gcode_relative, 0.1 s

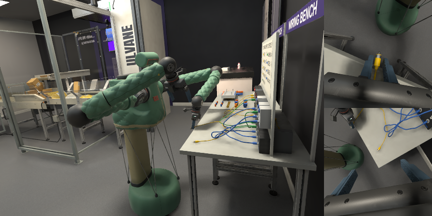R 522 -449 1165, 13 40 -91, 95 -30 0, 110. L 467 -61 852, -20 -5 -98, -24 97 0, 24. Base. Camera 859 -1398 1374, -42 87 -24, 91 41 -10

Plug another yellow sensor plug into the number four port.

T1 G91 G1 X-0.3 Y-0.1 Z0.1
T2 G91 G1 X0.1 Y-0.8 Z0.6 A0.0 B0.0 C0.0 S0.0
